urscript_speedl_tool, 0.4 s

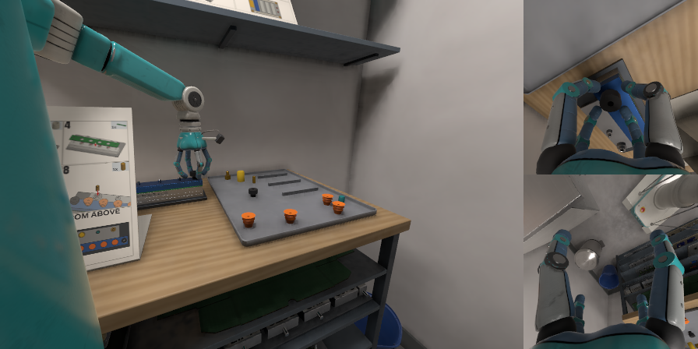R 400 73 7, 0 100 0, -64 0 77, 126, tips 0 -73 123, 72 0 123, 0 72 123, -72 0 123. L -209 156 597, 0 100 0, 63 0 -77, 44, tips 0 28 123, 28 0 123, 0 -29 123, -29 0 123. Base. Head 50 15. Camera 1118, 0 26 97, 100 0 0

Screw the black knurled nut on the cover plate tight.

speedl(in_tool([0.000, 0.000, 0.000, 0.00, 0.00, 0.00]), a=5) # right
rq_move(0) # right
set_thumb([0.000, 0.000, 0.000]) # right
set_index([0.000, 0.000, 0.000]) # right
set_middle([0.000, 0.000, 0.000]) # right
set_ring([0.000, 0.000, 0.000]) # right
speedl(in_tool([0.000, 0.000, -0.001, -0.01, 0.00, -1.12]), a=5) # left
rq_move(215) # left
set_thumb([0.000, -0.031, 0.000]) # left
set_index([-0.028, 0.000, 0.003]) # left
set_middle([0.000, 0.029, -0.001]) # left
set_ring([0.030, 0.000, 0.002]) # left
set_base([0.000, 0.000, 0.000])
set_head([0.00, 0.00])
